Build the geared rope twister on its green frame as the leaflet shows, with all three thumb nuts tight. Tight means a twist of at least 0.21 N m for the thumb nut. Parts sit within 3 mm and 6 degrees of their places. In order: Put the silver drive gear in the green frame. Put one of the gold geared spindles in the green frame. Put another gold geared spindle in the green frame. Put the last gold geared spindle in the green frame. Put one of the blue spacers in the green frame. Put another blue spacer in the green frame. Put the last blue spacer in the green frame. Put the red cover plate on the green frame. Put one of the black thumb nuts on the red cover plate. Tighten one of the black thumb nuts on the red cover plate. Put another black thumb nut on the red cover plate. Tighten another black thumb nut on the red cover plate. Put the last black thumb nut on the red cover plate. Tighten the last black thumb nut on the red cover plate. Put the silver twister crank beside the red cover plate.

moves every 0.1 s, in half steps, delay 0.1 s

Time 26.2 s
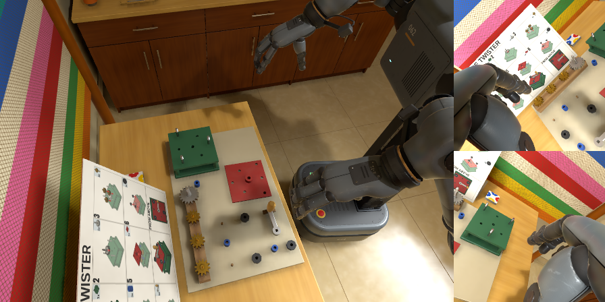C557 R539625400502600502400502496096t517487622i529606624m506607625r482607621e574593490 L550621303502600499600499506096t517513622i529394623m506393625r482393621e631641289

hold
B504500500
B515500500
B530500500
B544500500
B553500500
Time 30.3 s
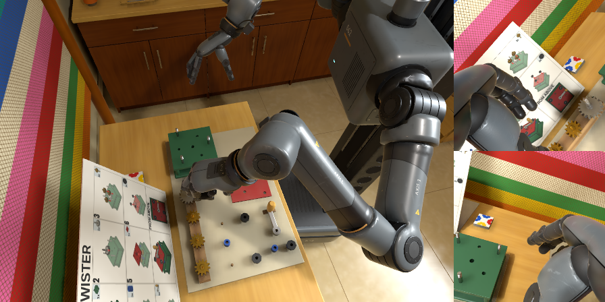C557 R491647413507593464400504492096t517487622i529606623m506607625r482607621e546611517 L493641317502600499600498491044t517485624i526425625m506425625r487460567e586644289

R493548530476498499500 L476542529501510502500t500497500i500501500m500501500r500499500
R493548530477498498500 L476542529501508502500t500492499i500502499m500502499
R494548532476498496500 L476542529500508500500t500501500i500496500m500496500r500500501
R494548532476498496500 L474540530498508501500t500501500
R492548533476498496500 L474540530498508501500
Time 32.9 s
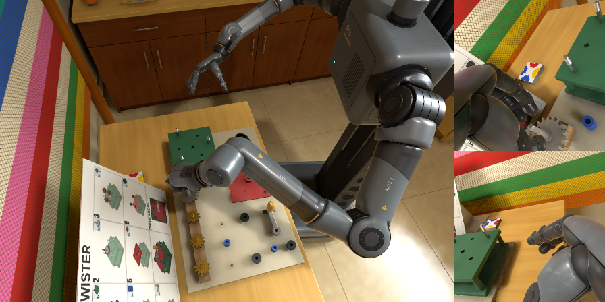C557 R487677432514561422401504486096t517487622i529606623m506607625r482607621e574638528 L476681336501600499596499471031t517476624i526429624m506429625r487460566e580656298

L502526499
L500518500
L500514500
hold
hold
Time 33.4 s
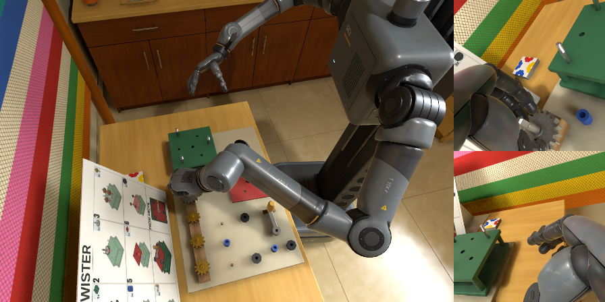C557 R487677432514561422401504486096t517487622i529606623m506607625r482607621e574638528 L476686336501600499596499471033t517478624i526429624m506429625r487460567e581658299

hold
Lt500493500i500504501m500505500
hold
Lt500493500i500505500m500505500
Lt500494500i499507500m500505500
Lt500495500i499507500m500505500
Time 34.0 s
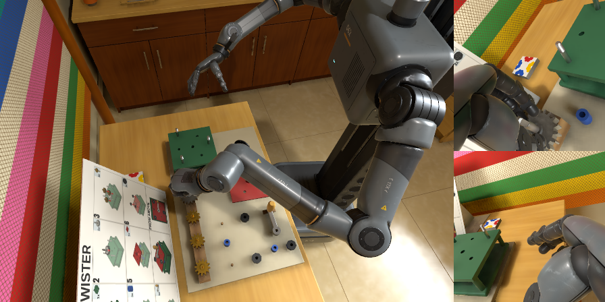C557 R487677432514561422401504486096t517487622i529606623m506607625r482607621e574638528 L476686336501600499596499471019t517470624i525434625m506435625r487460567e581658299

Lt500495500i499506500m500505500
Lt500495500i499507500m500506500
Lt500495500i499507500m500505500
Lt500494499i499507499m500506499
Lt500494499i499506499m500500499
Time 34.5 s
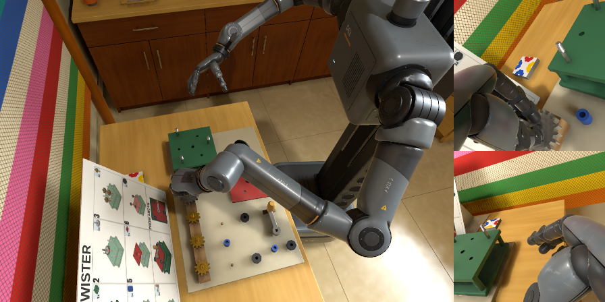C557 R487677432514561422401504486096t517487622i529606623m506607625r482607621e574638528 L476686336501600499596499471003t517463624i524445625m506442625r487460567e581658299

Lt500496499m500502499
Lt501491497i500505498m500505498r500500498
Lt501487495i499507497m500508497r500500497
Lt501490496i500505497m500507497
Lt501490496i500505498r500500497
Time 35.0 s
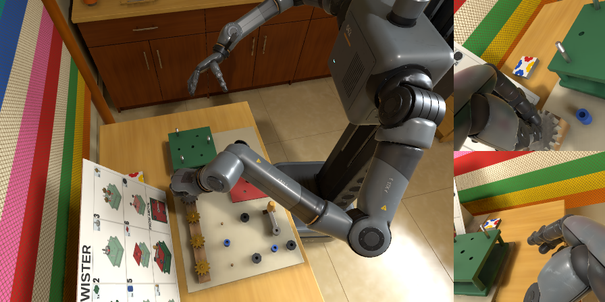C557 R487677432514561422401504486096t517487622i529606623m506607625r482607621e574638528 L476686336501600499596499471000t517460623i524448624m506443625r487460564e581658299

L500498500m500508497r500500497
L500494500t501490497
L500488500r500500497
L500480500t501489496
L501476502t501488496m500508496r500499497
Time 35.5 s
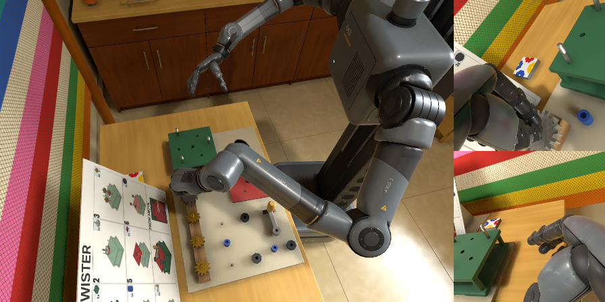C557 R487677432514561422401504486096t517487622i529606623m506607625r482607621e573638528 L476684335501600499596499471000t517460623i524449624m506443625r487460560e581657298

L501470502m500509496
L500466500t501486495i500505498m500510495r500499498
L500462500r500499498
L500456500r500499499
L502450499i500504499r500499499
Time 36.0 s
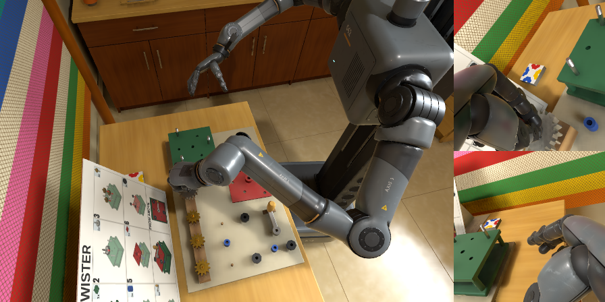C557 R487677432514561422401504486096t517487622i529606623m506607625r482607621e573638528 L476675336501600499596499471000t517459623i524450624m506443625r487458557e578654297

L500450504
L500456512
L501466525
L500476542
L501488558
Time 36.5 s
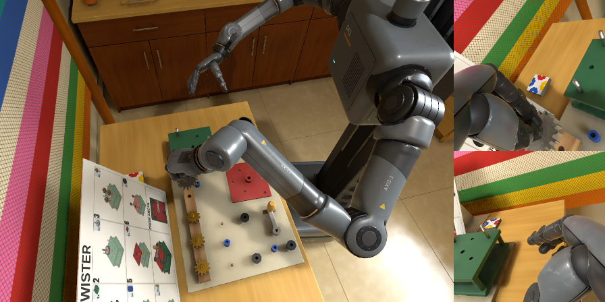C557 R487677432514561422401504486096t517487622i529606623m506607625r482607621e573638528 L477665341501600499596499471000t517459623i524450624m506443625r486457556e573652298

L499494571
L500498575
L501498577
L501500574
L500500573t500488495i500504498m500511494
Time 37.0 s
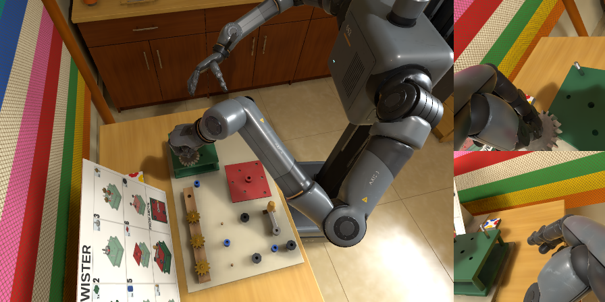C557 R487677432514561422401504486096t517487622i529606623m506607625r482607621e574638528 L477665361501600499596498471000t518458623i524451623m506443625r486457556e565654305

L501502566
L501504558
L500508549
L501510539
L501512525
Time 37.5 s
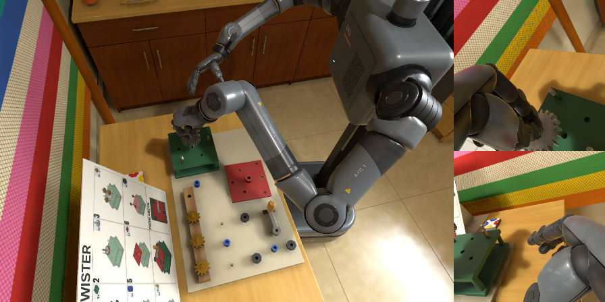C557 R487677432514561422401504486096t517487622i529606623m506607625r482607621e574638528 L477667375501600499596499471000t518459623i524453623m506443625r486457556e559656312

L502510511
L501504502
hold
L500500500
Lt500489496m500509495
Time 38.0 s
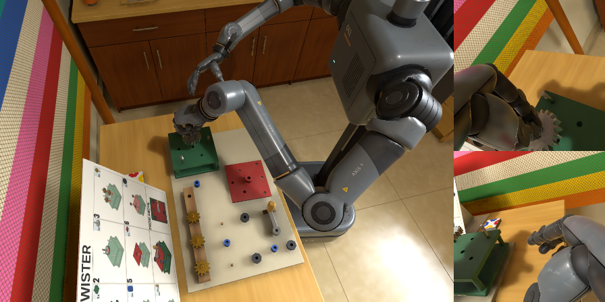C557 R487677432514561422401504486096t517487622i529606623m506607625r482607621e574638528 L477668377501600499596499471000t518459623i524453622m506443625r486457556e559656312

hold
L502500499
L502504499499498503500
L502512499499496506500
L503520501499494506500m500511495
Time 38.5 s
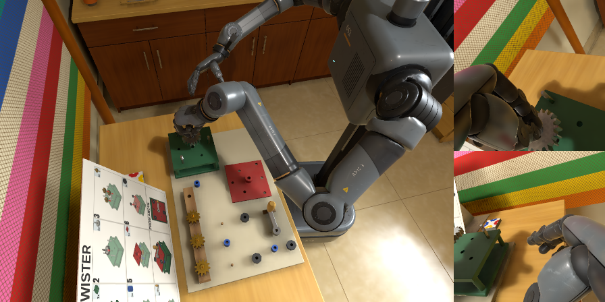C557 R487677432514561422401504486096t517487622i529606623m506607625r482607621e574638528 L477670377499600499596500472000t517459623i524453623m506443625r486457556e560657312

L503522501500492507500
L504518502500494507500
L504514502499496506500
L501508502498496504500
L500506500
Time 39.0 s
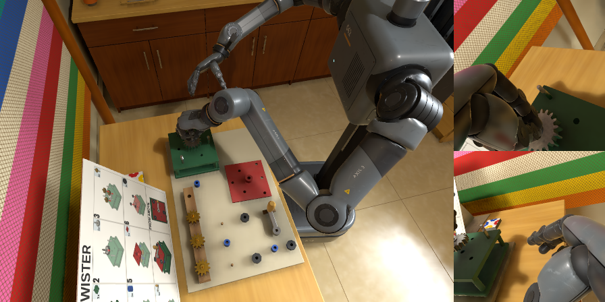C557 R487677432514561422401504486096t517487622i529606623m506607625r482607621e573638528 L477675377494600497597505477000t517459623i524453623m506443625r486457556e563660312

hold
hold
hold
L500500500
L500502500
L500506500500498500500
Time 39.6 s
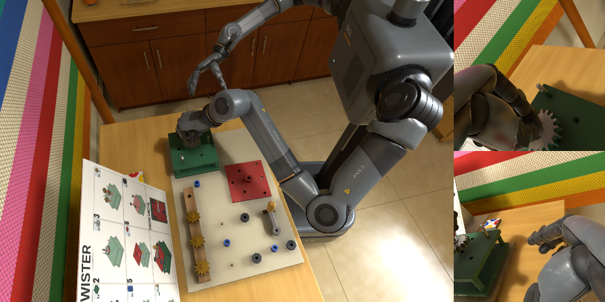C557 R487677432514561422401504486096t517487622i529606623m506607625r482607621e574638528 L477675377494600497597505478000t517459623i524453623m506443625r486457556e563660312

L502510499
L503510501498498501500
L500510500498498501500
L500510500
L500508500500498500500
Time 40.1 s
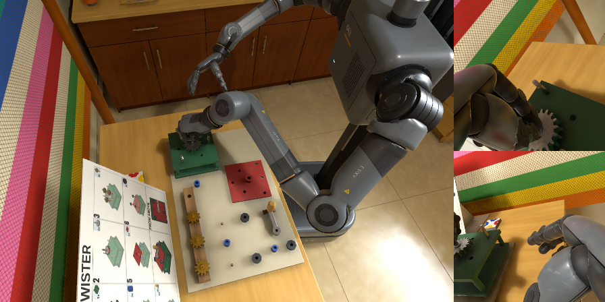C557 R487677432514561422401504486096t517487622i529606623m506607625r482607621e574638528 L477679377494600496598505479000t517459623i524453623m506443625r486457556e564661313

L500504500
L500502500
hold
hold
L502500499t501492497i500502499m500509495
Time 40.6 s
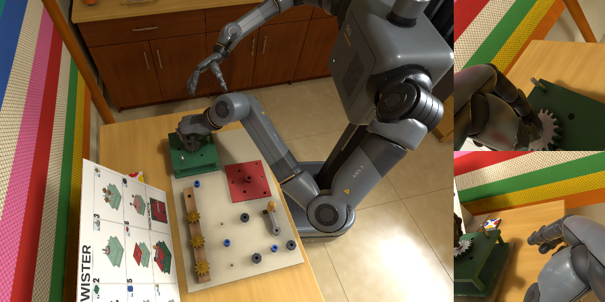C557 R487677432514561422401504486096t517487622i529606623m506607625r482607621e574638528 L477680377494600496598505480000t517459623i524453623m506443625r486457556e564662313

Lt500497499i500501500m500503499
Lt500501500i500499500m500499500
Lt499501500i500498500m500499500
Lt500502500i500497500m500498500
Lt500502500i500496501m500498500
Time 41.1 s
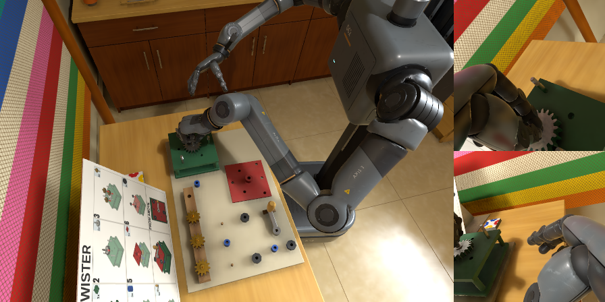C557 R487677432514561422401504486096t517487622i529606623m506607625r482607621e574638528 L477680377494600496598505480000t516461623i524452622m506440625r486457556e564662313

Lt500506500i501490501m500495499r500501502
Lt500512501i501484502m500489499r500501505
Lt500512501i502477502m500487499r500502506
Li502479501m500492500r500502506
Li501491500m500501500r500501505
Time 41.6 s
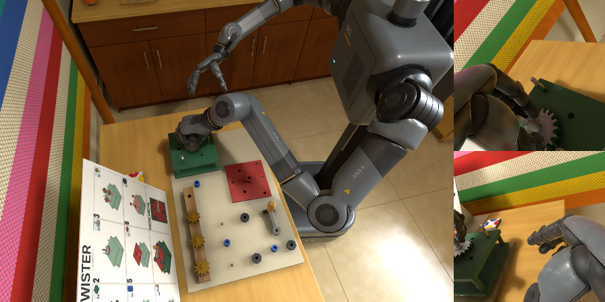C557 R487677432514561422401504486096t517487622i529606623m506607625r482607621e574638528 L477680377494600496598505480029t517473624i526429624m506427624r487460562e564662313

Li500501500r500500504
hold
Li500504500
Li500502500
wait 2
L500482500
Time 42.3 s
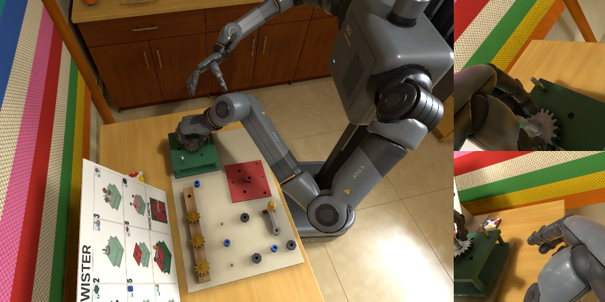C557 R487677432514561422401504486096t517487622i529606623m506607625r482607621e574638528 L477680377494600496598505480028t516475624i526431624m506431624r487460566e564662313

L500464500
L501452494
L502448487t500503499i500497500m500498500
L501452476t500509499i501492500m500492500
L502458461t500503499i500498500m500498500
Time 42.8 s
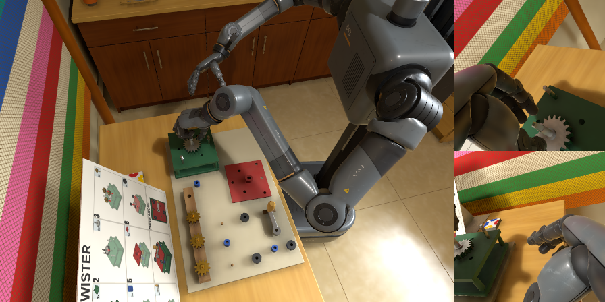C557 R487677432514561422401504486096t517487622i529606623m506607625r482607621e574638528 L477669375494600496598505480030t516476624i526429624m506430624r487460566e562658312

L503468448500502500500t500506500i500495500m500494500
L504478439499506498500t500509500i501492500m500491500
L503486432501512497500t500515500i501485500m500485500e529480459
L503494430502518496500t500517500i502483500m500483500
L505500429501518494500t500518500i502483500m500483500
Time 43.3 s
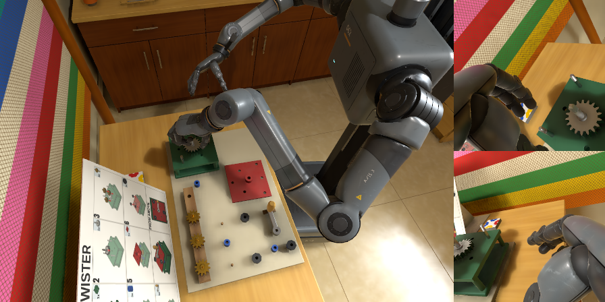C557 R487677432514561422401504486096t517487622i529606623m506607625r482607621e574638528 L478663360495600497596504474059t516491623i527415625m506415624r487460566e568654302

L503502430500518496500m500488500
L503504430500518496500i501494500
L503504430501518494500
L503504430502520496500
L503506430501518497500t501502500i500498500m500498500
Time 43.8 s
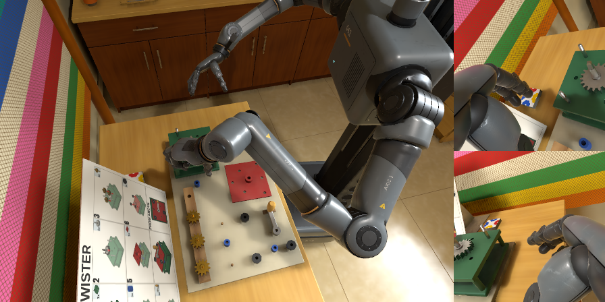C557 R487677432514561422401504486096t517487622i529606623m506607625r482607621e574638528 L479663341499600498590500457089t516506623i528400625m506400625r487460566e576650295

L503510432500516496500t501507499i500496500m500493500
L503510437500512496500i500496500m500493500
L503512444t500504499i500496499
L504514453500502500500
L504512460
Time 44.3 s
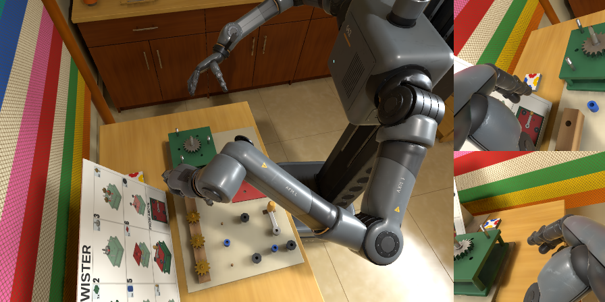C557 R487677432514561422401504486096t517487622i529606623m506607625r482607621e574638528 L479666324501600499585499447096t517513622i529396624m506393625r487460566e581648292

L503510470
L500504486
hold
L500500500
hold
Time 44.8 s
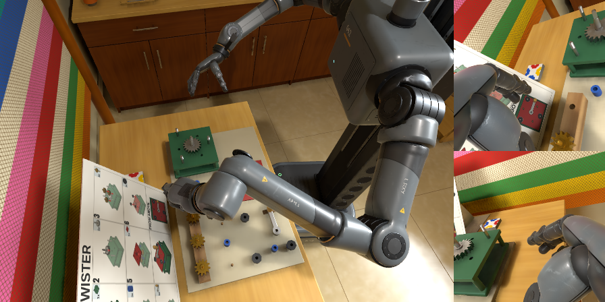C557 R487677432514561422401504486096t517487622i529606623m506607625r482607621e573638528 L479668319501600499585499447096t517513622i529394624m506393625r487460566e582648291

hold
Lm500507500
Lm500533495
Lm500555474
Li500501500m500551458
Lm500529461
hold
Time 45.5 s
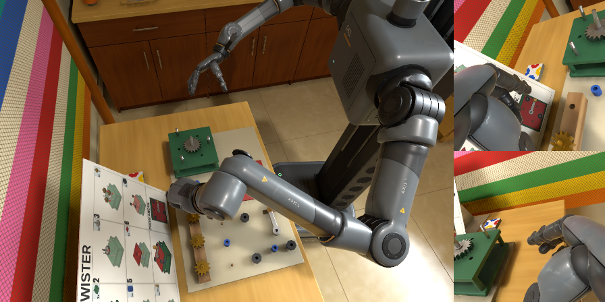C557 R487677432514561422401504486096t517487622i529606623m506607625r482607621e573638528 L479668319501600499585499447073t517513622i529395624m506452592r487460566e582648291

Li500499500m500503492
Lm500501494
Lt500498501i499508502
L500504500t500492502i499512502
L499510498t500489502i499512501
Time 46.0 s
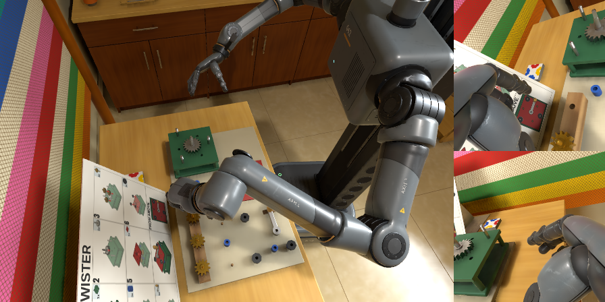C557 R487677432514561422401504486096t517487622i529606623m506607625r482607621e573638528 L479668319501600499585499447067t517512622i529399625m506457575r487460566e582648291

L499520498t500490501i499510500
L499526498t500488500i499509500
L498528497t500490500i499510500
L498526497t499490500i499510500
L499526498t499489500i499510500
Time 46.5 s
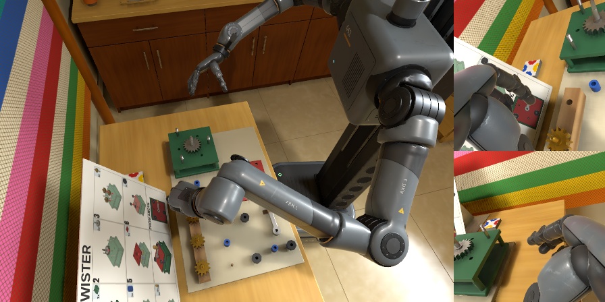C557 R487677432514561422401504486096t517487622i529606623m506607625r482607621e573638528 L479674318501600499585499447041t517494624i527416625m506457575r487460566e583650292

L499528498t500490500i499511500
L499528498t500492500i499513500
L499526498t500493500i499507500
L499526498t500492499i499506499
L500526500t500490499
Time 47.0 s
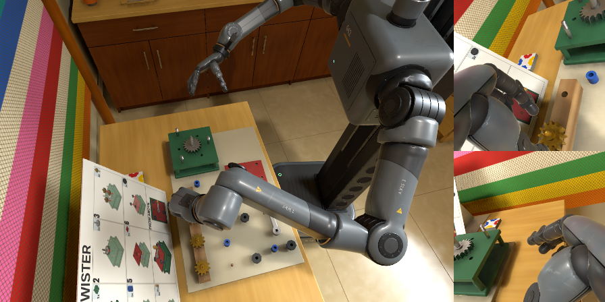C557 R487677432514561422401504486096t517487622i529606623m506607625r482607621e573638528 L479681317501600499585499447021t517481624i525432626m506457575r487460566e584652293

L500524500t500499500i499506499
L500520500t500501500i500501500
L500514500t500497500
L500510500t501494499i500504499m500500499
Lt500498500i500499500m500499500
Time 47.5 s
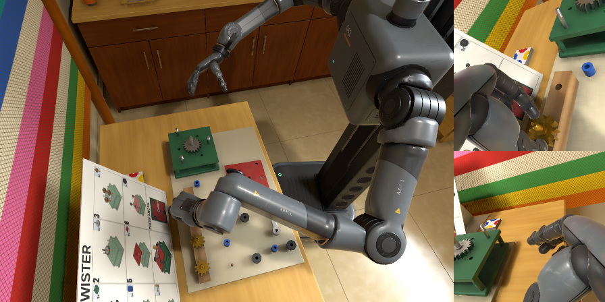C557 R487677432514561422401504486096t517487622i529606623m506607625r482607621e573638528 L478687317501600499585499447013t517475623i525435625m506457575r487460566e585654294

Lt500499500i500501500
Li500497501m500500501
hold
Lt500498500i500502500
Lt500495500i500505500
Li500506500
Lt500496500i500505500
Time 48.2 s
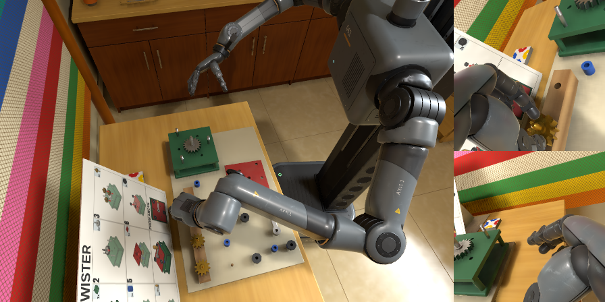C557 R487677432514561422401504486096t517487622i529606623m506607625r482607621e573638528 L478687317501600499585499447007t517470623i525438625m506456575r487460566e585654294

Lt500496500i500506500
Li500506500
Lt500496500i500506500
Lt500496500i500500499
Lt500499500i500504499
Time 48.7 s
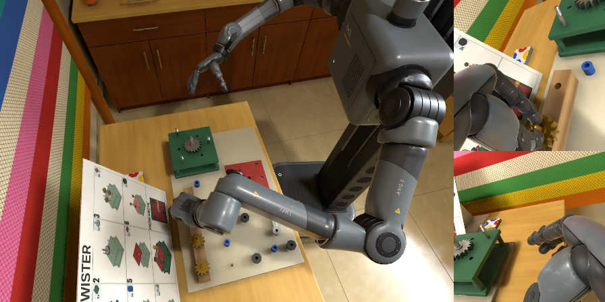C557 R487677432514561422401504486096t517487622i529606623m506607625r482607621e574638528 L478687317501600499585499447000t517466624i524445626m506456575r487460566e585654294

Lt500496499i499508497m500500498r500500499
Lt501491497i499514495m500500497r500500497
Lt502488496i499515494m500500497
Lm500500497r500500497
Lt503487496m500500497r500500497
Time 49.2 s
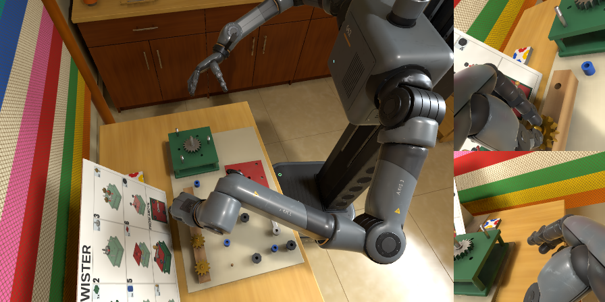C557 R487677432514561422401504486096t517487622i529606623m506607625r482607621e574638528 L478687318501600499585499447000t516465623i524447625m506456572r487460564e585654294

L502496499m500500497
L502494499m500500497r500500497
L500490500
L500486500m500500497r500499497
L500480500
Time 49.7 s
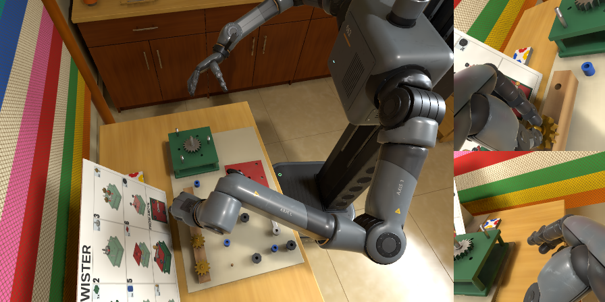C557 R487677432514561422401504486096t517487622i529606623m506607625r482607621e574638528 L478686318501600499585499447000t516465623i524447625m506456568r487460560e585653294

L500480500m500500497r500499498
L500486500
hold
Lm500499498r500499499
hold
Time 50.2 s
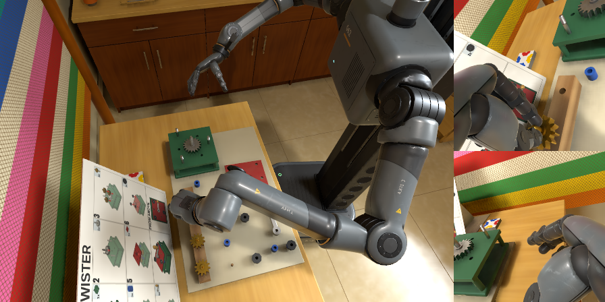C557 R487677432514561422401504486096t517487622i529606623m506607625r482607621e573638528 L478683317501600499585499447000t516465623i524447625m506455563r486458557e584652293

L500498500
L500492500
L501484502
L501476502
L502472499
L502466499
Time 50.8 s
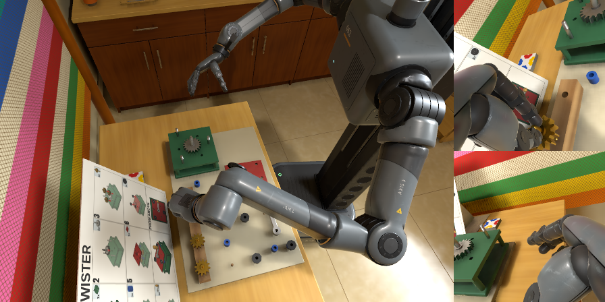C557 R487677432514561422401504486096t517487622i529606623m506607625r482607621e573638528 L478678318501600499585499447000t515465623i524447625m506455563r486457556e584651293

L503462501
L501456502
L499452503t505487496
L496450509
L494452518
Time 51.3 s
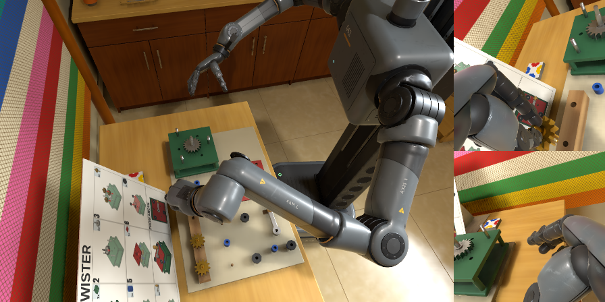C557 R487677432514561422401504486096t517487622i529606623m506607625r482607621e573638528 L478667318501600498585499447000t516465623i524447625m506455563r486457556e581647291

L491458534
L486466549
L481474564
L480482574
L480488581
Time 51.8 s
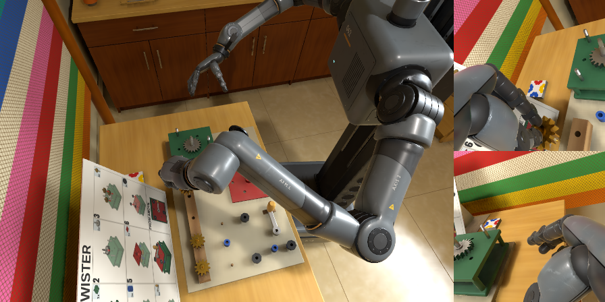C557 R487677432514561422401504486096t517487622i529606623m506607625r482607621e573638528 L474658332501600498585498447000t516465623i524447625m506455563r486457556e572645294

L480492581
L480496581
L478500579
L478500579
L479500576
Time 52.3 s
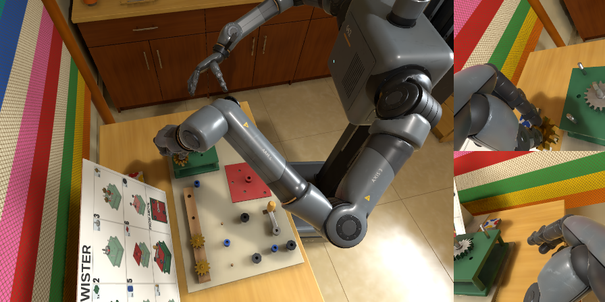C557 R487677432514561422401504486096t517487622i529606623m506607625r482607621e573638528 L469658354501600498585498447000t516465623i524447625m506455563r486457556e560646302

L480502571
L482504563
L486510553
L489518542
L492524529
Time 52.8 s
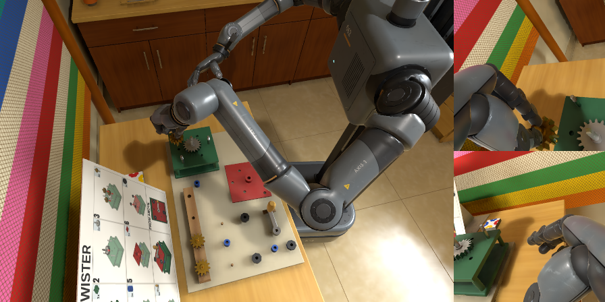C557 R487677432514561422401504486096t517487622i529606623m506607625r482607621e573638528 L464660370501600498585498447000t516465623i524447625m506455563r486457556e552647311

L495526519
L498526508
L501524502
L502516499t506486496
L502512499
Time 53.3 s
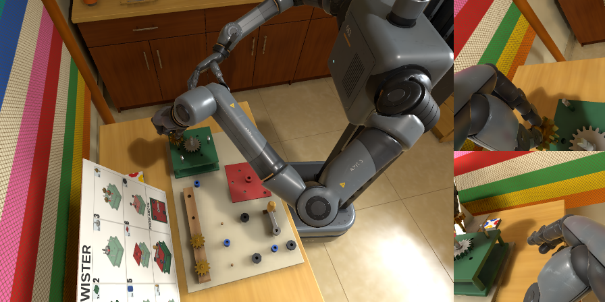C557 R487677432514561422401504486096t517487622i529606623m506607625r482607621e573638528 L464667373501600498585499447000t516465623i524447625m506455563r486457556e553650312

L500506500
hold
hold
hold
L501500502500498500500t503487495
